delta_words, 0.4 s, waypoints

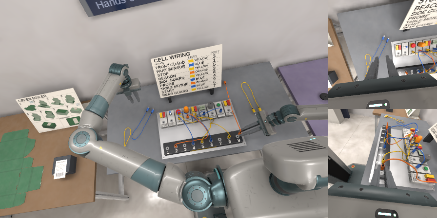R 290 1063 370, -74 67 -10, -13 0 99, 14. L -301 887 537, 0 100 1, 99 0 13, 27. Base. Camera 1163, -13 88 46, 99 15 0

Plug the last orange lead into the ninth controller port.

R left 2 down 15 tipaway 0 close 13 L right 0 B500500500
